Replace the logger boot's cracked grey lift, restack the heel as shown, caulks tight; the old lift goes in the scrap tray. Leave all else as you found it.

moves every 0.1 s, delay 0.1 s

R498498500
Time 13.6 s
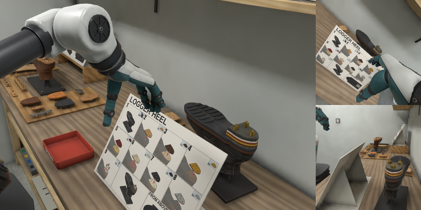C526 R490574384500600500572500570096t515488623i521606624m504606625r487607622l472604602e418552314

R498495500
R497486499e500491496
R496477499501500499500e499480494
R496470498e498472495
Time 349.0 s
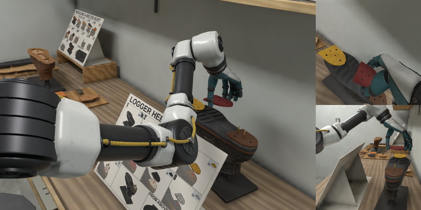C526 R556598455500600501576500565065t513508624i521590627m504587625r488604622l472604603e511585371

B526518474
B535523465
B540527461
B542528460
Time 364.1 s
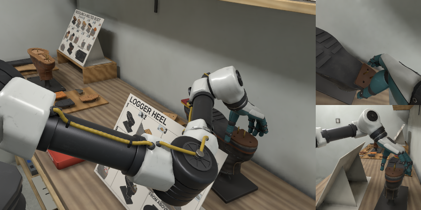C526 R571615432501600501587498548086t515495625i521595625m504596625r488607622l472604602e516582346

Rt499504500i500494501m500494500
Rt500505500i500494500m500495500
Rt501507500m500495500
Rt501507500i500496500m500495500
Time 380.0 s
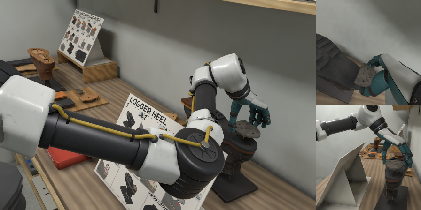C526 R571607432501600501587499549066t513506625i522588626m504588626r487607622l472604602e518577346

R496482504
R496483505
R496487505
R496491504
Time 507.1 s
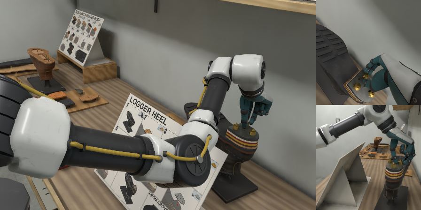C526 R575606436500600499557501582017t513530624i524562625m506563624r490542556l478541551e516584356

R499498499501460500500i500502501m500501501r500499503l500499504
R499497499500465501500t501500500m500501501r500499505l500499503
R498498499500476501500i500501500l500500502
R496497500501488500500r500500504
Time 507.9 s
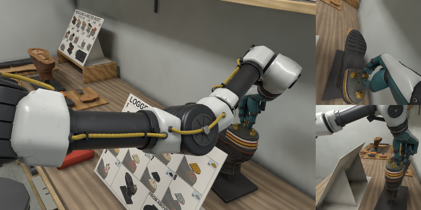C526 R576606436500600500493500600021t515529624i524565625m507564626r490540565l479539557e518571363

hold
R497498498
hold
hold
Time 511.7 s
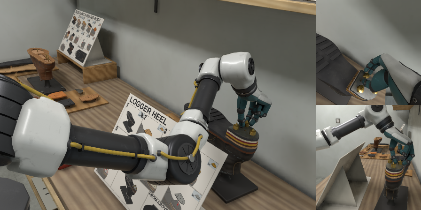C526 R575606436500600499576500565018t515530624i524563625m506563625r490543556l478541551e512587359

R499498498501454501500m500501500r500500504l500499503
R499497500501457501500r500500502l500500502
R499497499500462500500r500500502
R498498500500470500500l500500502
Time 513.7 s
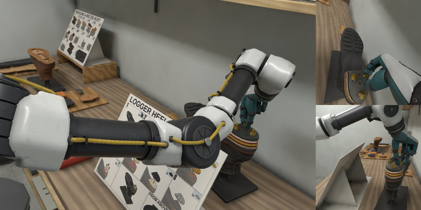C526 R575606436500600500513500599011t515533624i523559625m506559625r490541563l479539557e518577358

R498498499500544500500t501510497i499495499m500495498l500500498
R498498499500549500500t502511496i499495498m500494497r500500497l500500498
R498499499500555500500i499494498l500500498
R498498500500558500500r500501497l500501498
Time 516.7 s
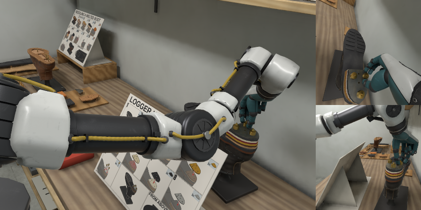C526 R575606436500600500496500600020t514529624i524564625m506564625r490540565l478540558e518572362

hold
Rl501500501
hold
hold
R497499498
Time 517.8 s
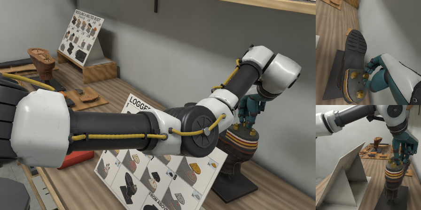C526 R575606436500600500494501600021t514529624i524565625m506564625r490540566l479539559e518572363

R498498498500501500500
R498498498501502500500m500496500
R498498499501503500500t500499500i500496500m500495500
R498498499500505500500t500499500
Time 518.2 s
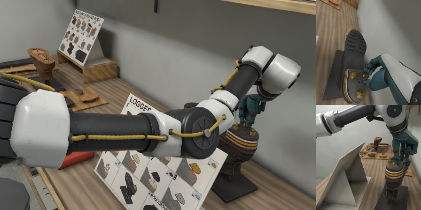C526 R575606436500600500495500600014t515532625i524561625m506560625r490540566l479539559e518572362

R498498499500508500500t500501500i500498500m501500500
R498498498500519500500t501507498i499500500m500500499r500500499
R498498497500531500500t501512497i499499499m500498498r500500497l500500497
R497498498500540500500t501510497i499498499m500496498
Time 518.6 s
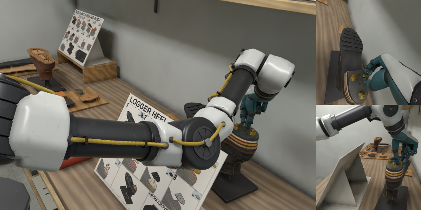C526 R575606436500600500515500599012t515532624i524560625m506559625r490540566l479539559e518576358

R498498499500544500500t502509497i499496498m500495498r500500497
R498498500500548500500t502509498i499494498m500494498r500500497l501500498
R498498500500552500500t502511497l501501498
R498498500500556500500r500500497l501501498
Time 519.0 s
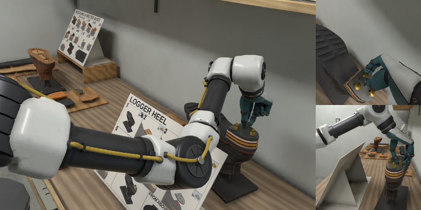C526 R575606435500600500571500570011t515534624i523560625m506559625r490540562l479540556e515585356

R498498500500557500500r500500497l500500498
R498498500499554500500l500500498
R498498500499546499500r500501497l500500498
R498497499499532499500
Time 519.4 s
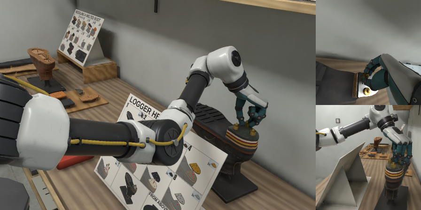C526 R575606436499600501600501502010t514533624i523559625m507559625r490540559l479540553e504585372

R498497499499516500500
Rr499501499l500501499
hold
hold
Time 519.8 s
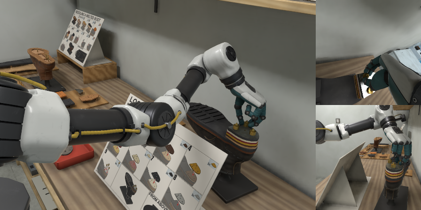C526 R575606436500600500598500480010t514534624i523559625m507559625r490541557l479541552e500579380

R498498499500487500500t501506499i500498500m500497499
R499498499500474500500t499500500i500499500m500499500r501500500l500499500
R499498499500462500500t500498500i500502500m500502500
R499498499500456500500t500496500i500504500m500504500
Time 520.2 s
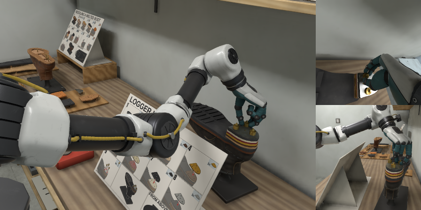C526 R575606436500600500600500504012t514532625i524560625m507559625r490541557l478541552e502583376

R499498499501451500500
R499498499501451500500i500501500
R499498499500451500500i500501500m500502500r499499502l500500503
R498498499500452501500m500502500r499499506l501499503
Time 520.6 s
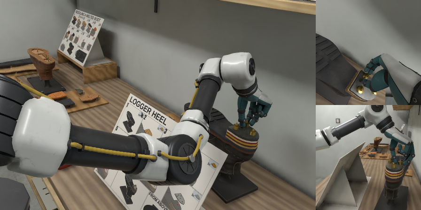C526 R575606436501600499575500566019t514529624i524563625m507563625r491541557l478540552e511587360

R498497498501453501500t501500500
R499497498501454501500l501499504
R500498498501459501500r500500502
R499498499500465501500r500500502l500500504
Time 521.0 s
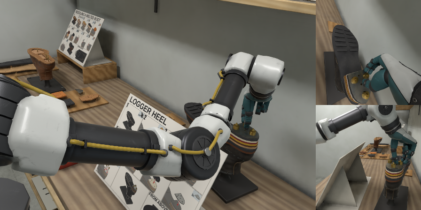C526 R575606436500600499520500598020t515529624i524564625m507565625r490540563l479539556e518580355

R497498499500478500500r500500502l500500502
R496498500501490500500r500500502l500500502
Rr500500502
R499497497
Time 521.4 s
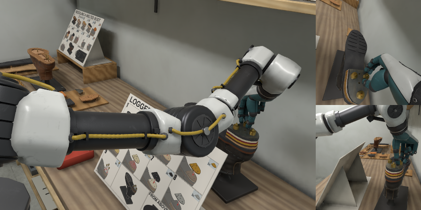C526 R575607436500600500493500600020t515529624i524564625m507565625r490540565l479539559e518572363

hold
hold
R498498499500501499500t500504500i500497500m500496500
R497498499500502499500t500505500i500496500m500495500
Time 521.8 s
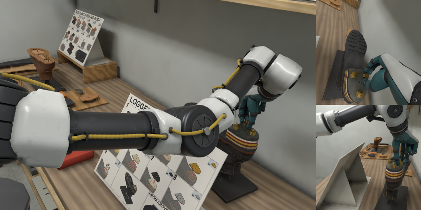C526 R575606436500600500493500600020t515529624i524564625m507564625r490540566l479539560e518571363

R497498498500502500500t500505500i500496500m500495500
R498498498500503500500t500500499i500495500m500495500
R498498499500505500500t501504499i500499500m500499499
R498498499500508500500t501509497i499498499m499497498r500500498l500500498
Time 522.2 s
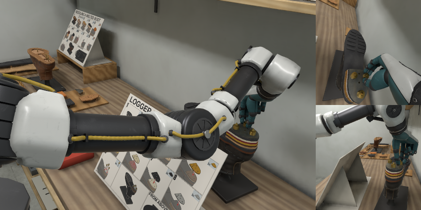C526 R575606436500600500497500600013t515531624i524559626m507559626r490540566l479539560e518573362

R498498498500519500500t502515496i499497498m499496497r500500497l501500497
R498497498500530500500i499496498
R497497499500539500500r500500497l501501497
R497497500500544500500i499495498m500495498r500500497
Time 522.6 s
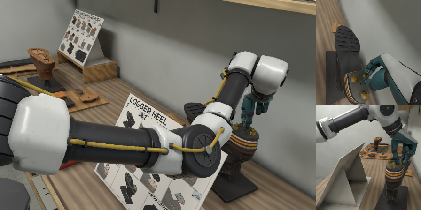C526 R575606435500600499528501596010t515534624i524560625m506559625r490540563l479539557e518579356

R498498500500549500500l500500498
R498498500500553500500r500500497l500500498
R498498500500556499500t501511497l500500498
R499498500500558499500
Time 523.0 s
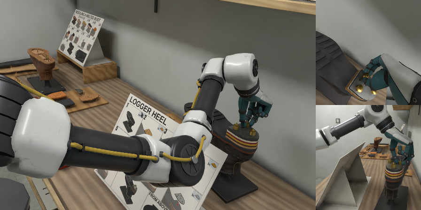C526 R575606436499600500583500556010t515534624i524560625m506559624r490540560l479540554e512587359

R498498500499554500500r500501498l500501498
R498498500499546500500
R498498499499532499500
R498498499499516499500t503512496r500501499l500501499
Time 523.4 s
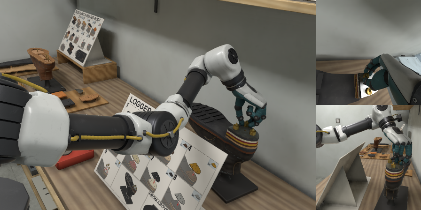C526 R575606436500600501599500488010t513534624i523559624m506559624r490541558l478541552e501582377

hold
hold
Rr500501499
R499498499500498500500t502509498i499496499m500497499
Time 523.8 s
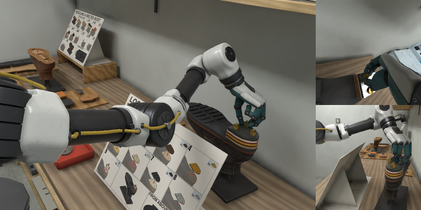C526 R575607436500600500598500480010t514534624i524559624m506559624r490542557l478542551e499579380

R499498499500487500500t501503500i500499500m500499500
R499498499500475500500t500499500i500501500m500501500r500499501
R499498499500463500500t500497500i500503500m500503500
R499498499500455501500i500503500m500503500
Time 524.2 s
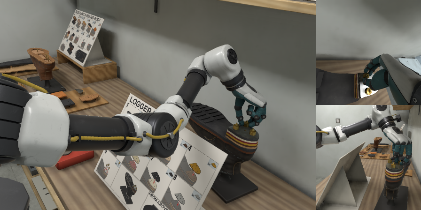C526 R575606436500600500600499497012t514533625i524560625m506559625r490542556l478542551e501583376

R499498498500451501500i500502500
R499497497500450500500i500499500
R498497498501450500500i500499500
R498497498501451501500t500499500m500501500l500500501
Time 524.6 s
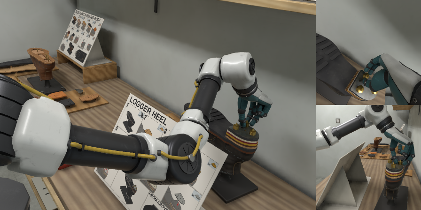C526 R575606436501600499576500565016t514531624i524562625m506562625r490541557l478542551e511587360

R498498499501453501500i500501500m500502500r500500502l500498504
R499497499501456500500t501499500i500502500r500499506l500499503
R499497499501461500500t501499500
R500497499500465500500l501498503
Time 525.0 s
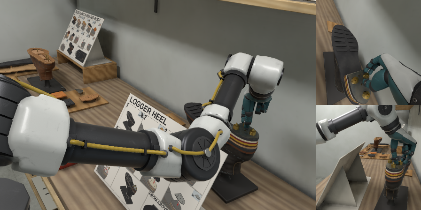C526 R575606436501600500521500598019t514530624i524563625m506564625r490540561l478540554e518580355

R498498499500476501500i500501501r500500502l501498503
Rr500500502l501499503
hold
R498497497500500499500r500500502l500500502
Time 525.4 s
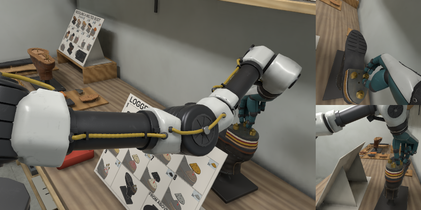C526 R575606436500600500493500600020t515529624i524564626m506564625r490540564l479539557e518571363

hold
R498498498
Rt500505500i500494500m501496500
R498498499500501500500
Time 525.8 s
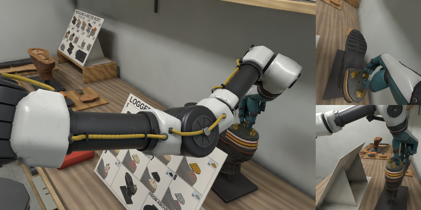C526 R575606436500600500493500600020t515529624i524564626m506564625r490540566l479538559e518572363

R498498499500502500500i500494499m500496500
R498498499501503500500t500499500i500498499m500496500
R498498499501503500500t501505499i499497499m500499500l500501500
R498498498500505500500t501511497i499496499m500498499r500500497l500501498
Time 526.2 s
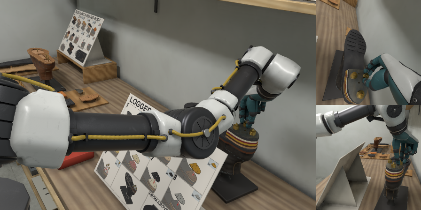C526 R575606436500600500496500600013t515531625i524559625m506559625r490540566l479538559e518572362

R498498498500510500500t502515495i499494498m499497497l501501497
R498498498500521500500m499496498
R498498499500532500500t502513496i499493498m500495498r500500497l501501498
R498497499500541500500l500500498
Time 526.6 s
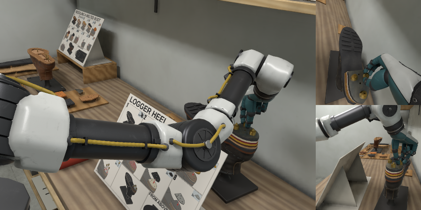C526 R575606436500600500517500599010t514534624i524559625m506559624r491540563l479540556e518577358

R498497500500545500500r499500497l500500498
R498498500500549500500r499500497l500500498
R498498499500554500500
R498498499500556499500r500501497l500501498
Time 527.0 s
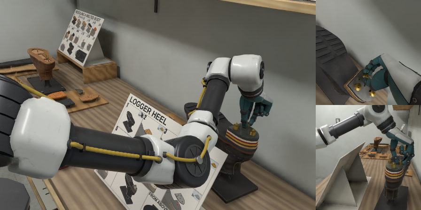C526 R575606436499600500574500568010t514534624i524558626m506559624r490540559l479540554e515586356

R498498499499557500500
R498498500499552500500
R498498500499544500500t503513496r500501499l500501499
R498498499499529499500
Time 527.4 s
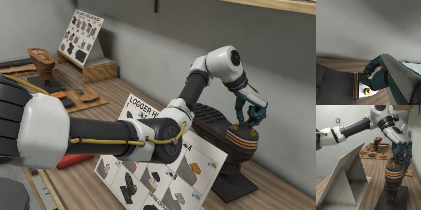C526 R575606436500600501600500499010t514533624i524558625m506559624r490541557l478541552e503585373

R498498499499513500500
Rt504513496r500501499l500500499
Rt504510497i498495498m500497499
Rr500501499
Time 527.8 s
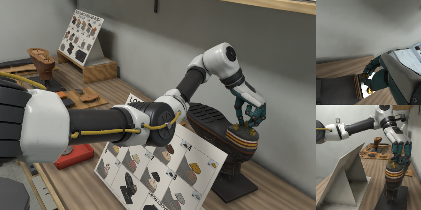C526 R575606436500600500598500481010t514533624i524558625m506559624r490542556l478542551e500579380

hold
hold
Rt503509498
R499498499
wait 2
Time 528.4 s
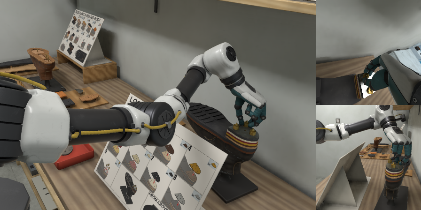C526 R575606436500600500598500481010t514533624i524559625m506559625r490543556l478542551e499578381

R499498499500488500500t502506498i500496499m500498499
R499498499500474500500t501501500i500499500m500499500
R499498499501462500500t500498500i500502500m500502500
R499499499501456500500t500497500i499504500m500504500
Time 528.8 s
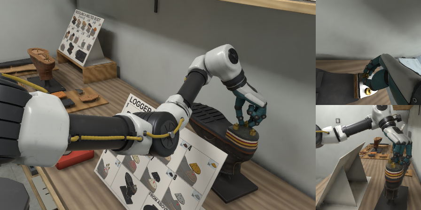C526 R575606436500600500600500504012t515532625i524559626m506559625r490543556l478542551e502582376

R499499499500452500500t499496500i500504500m500505500
R498498499500451500500i500503500m500503500
R498498498500450500500
R498498498501451500500
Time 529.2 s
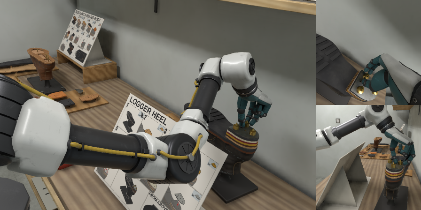C526 R575607436500600499576500565019t515529625i524563626m506564625r490543556l478542551e511587361

R499498498501453501500
R500498499501457501500
R500498499500461500500
R499498499500465500500
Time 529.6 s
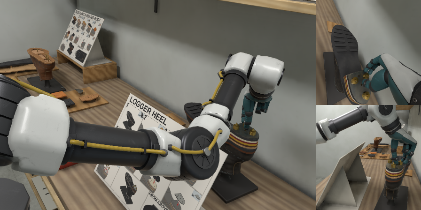C526 R575606436500600500521500598020t514528625i524563625m506564625r490543556l478542551e518580356

R497498500501476500500i500501500r500499502l500499501
R497498499501488500500t500501500
Rr500500503l501499503
Rr500500502l501499502
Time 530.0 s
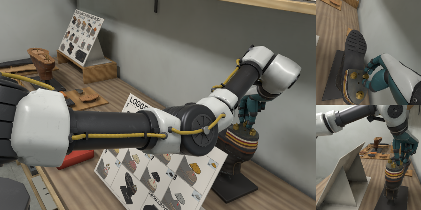C526 R575606436500600500493500600020t514528625i524564625m506564625r490542557l478541552e518571363

hold
Rr500499501l500500501
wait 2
R497498498
Rt500499499
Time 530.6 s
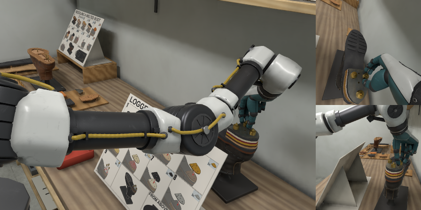C526 R575606436500600500493500600020t514529625i524564625m506564625r490541560l478540554e518571363

hold
hold
hold
R498497498500501500500t501507501i500495500m500496501r500499506l501499506
R498497498500502500500t501509501
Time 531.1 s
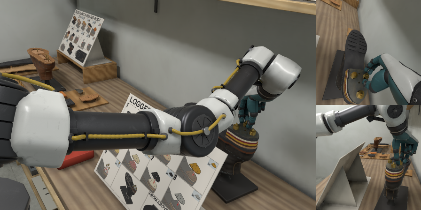C526 R575607436500600500493500600020t514528624i524564625m506563625r490541560l478540554e518572363

R498497498500503500500t501504501i500494500m500496501
R498498498500503500500t500501499i500499499m500499499l500500501
R498499499500505500500t501506497i499497498m500498498r500500499l500500499
R498498499500508500500t501511496i499496498m500496497r500500497l500500497
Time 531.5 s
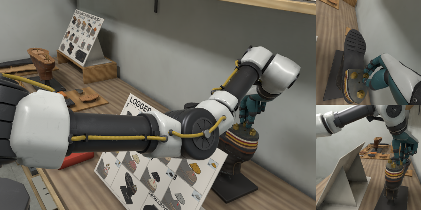C526 R575606436500600500497500600013t515532625i524560625m506560625r490540566l479539560e518573362

R498498498500519500500t501513496i499495499l501500497
R498497499500530500500r500500497
R497497499500539499500m499496499r500500497l501501497
R497497500500544499500t502511497i499494498
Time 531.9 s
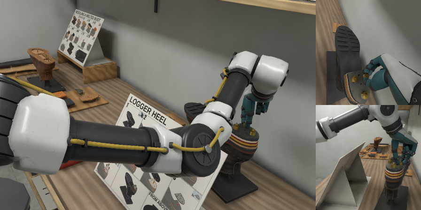C526 R575606436500600499528501596011t514533624i524559625m507559624r490540562l479539557e518579356

R498498500501548500500m499495499r500500497l500500498
R499498500501553500500t503512497m500494498r500500497l500500498
R498498500500556500500
R498498500499558500500
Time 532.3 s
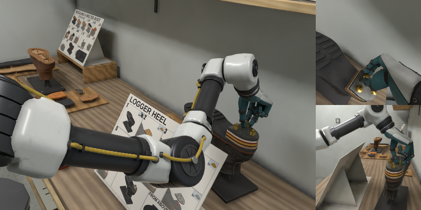C526 R575606436500600501583500555010t514533624i524559625m506558625r491540559l479540553e512587358

R498498500499554500500m500496498r499501499l500501498
R498498500499546500500
R498497499499532500500
R498497499499515499500r500501499l500501499
